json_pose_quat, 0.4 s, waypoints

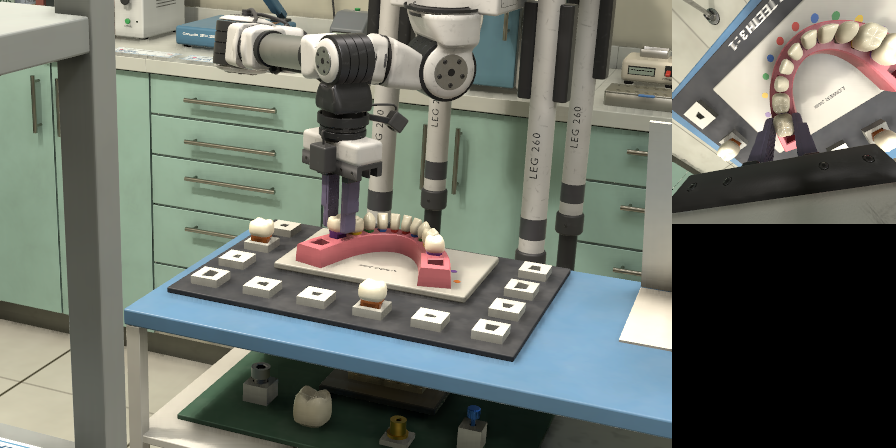R 732 71 69, 0 0 -100, 34 94 -1, 24. Camera 2031 739 554, -84 -44 -32, -47 88 3
{"arm": {"position": [0.732, 0.071, 0.069], "rotation": [0.001, -0.173, -0.985, 0.002], "gripper": 0.024}}

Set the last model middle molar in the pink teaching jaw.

{"arm": {"position": [0.733, 0.071, 0.061], "rotation": [0.001, -0.173, -0.985, 0.000], "gripper": 0.019}}
